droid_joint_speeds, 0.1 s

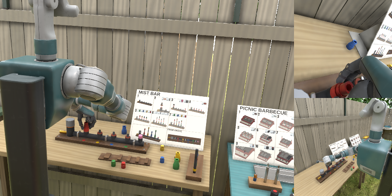R joints 56 5 -81 84 22 -109 114, 527 65 85, 0 0 -100, 71 -70 0, 22, tips 15 26 124, 24 63 125, 6 64 125, -10 43 56, -22 42 51. Torso joints 821. Base. Camera -869 -568 745, 93 20 -30, 22 -97 5

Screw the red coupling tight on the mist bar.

[0.00, 0.00, 0.00, 0.01, 0.00, 0.00, 0.00, 0.91, -0.025, -0.111, 0.030, 0.010, 0.050, 0.015, 0.000, 0.050, 0.020, 0.000, 0.000, 0.000, 0.000, 0.000, 0.000, 0.000, 0.000, 0.000, 0.00]
